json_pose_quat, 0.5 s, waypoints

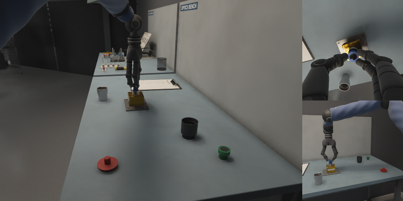R 686 -627 969, 1 0 -100, -100 -3 -1, 22, tips 0 -24 176, 15 22 178, -15 20 178. Base. Camera -209 -893 1244, 91 19 -37, 21 -98 1
{"arm": {"position": [0.686, -0.627, 0.969], "rotation": [0.002, -0.719, 0.695, -0.003], "gripper": 0.022, "thumb": [0.000, -0.024, 0.176], "index": [0.015, 0.022, 0.178], "middle": [-0.015, 0.020, 0.178]}, "base": [0.000, 0.000, 0.000]}

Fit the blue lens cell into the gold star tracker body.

{"arm": {"position": [0.686, -0.626, 0.957], "gripper": 0.007, "thumb": [0.000, -0.011, 0.171], "index": [0.015, 0.011, 0.174], "middle": [-0.015, 0.011, 0.174]}}
